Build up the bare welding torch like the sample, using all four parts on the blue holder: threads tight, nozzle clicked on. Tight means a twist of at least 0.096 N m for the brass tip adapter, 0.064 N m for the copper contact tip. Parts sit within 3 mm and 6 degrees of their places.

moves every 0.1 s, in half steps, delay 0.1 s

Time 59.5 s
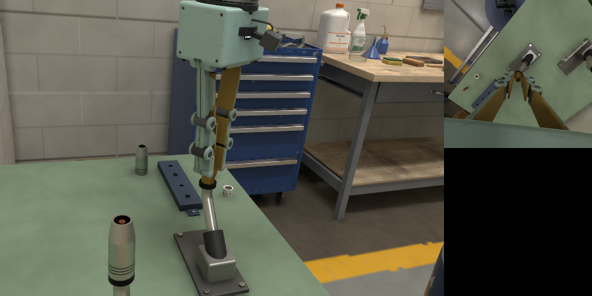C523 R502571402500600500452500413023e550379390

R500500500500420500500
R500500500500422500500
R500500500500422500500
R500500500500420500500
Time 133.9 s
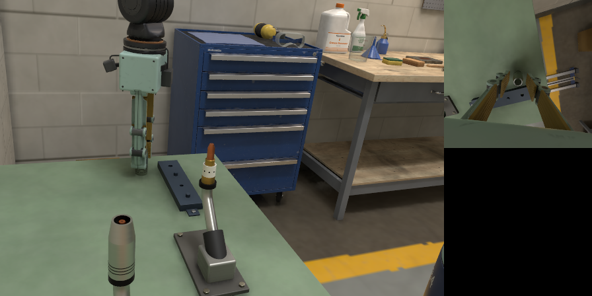C523 R462603470500600500504500600050e517420436

hold
hold
R500500500500500500469
hold
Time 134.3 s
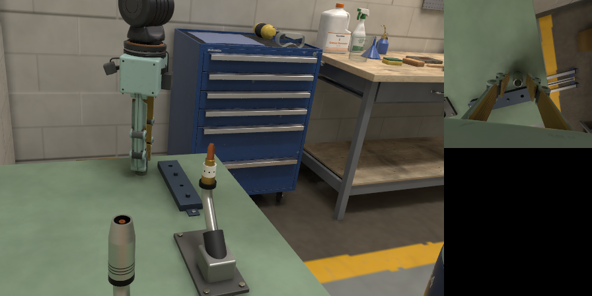C523 R462604470500600500504500600050e516420437

hold
hold
hold
hold
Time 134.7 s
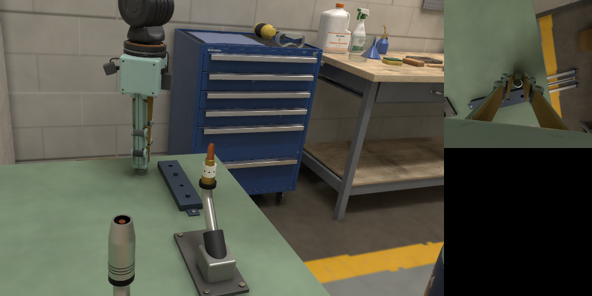C523 R462604470500600500504500600027e516420437

R502500500500500500491
hold
hold
hold
hold
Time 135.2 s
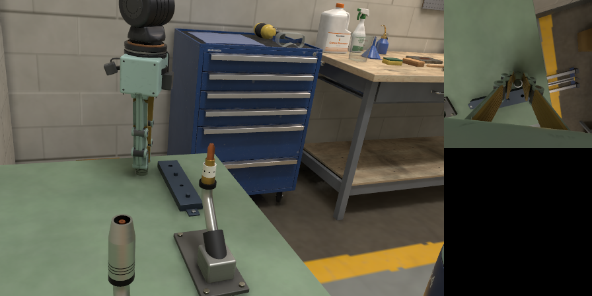C523 R462604469500600500504500600027e517420437

hold
R500476498
R505450491
R519430470
R529426449
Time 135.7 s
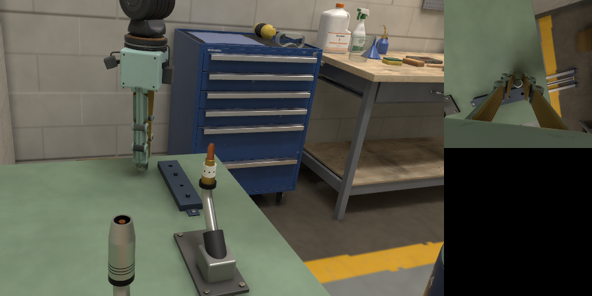C523 R462601469500600500504500600027e519416435

R538426434
R541430430
R543434427
R543436425
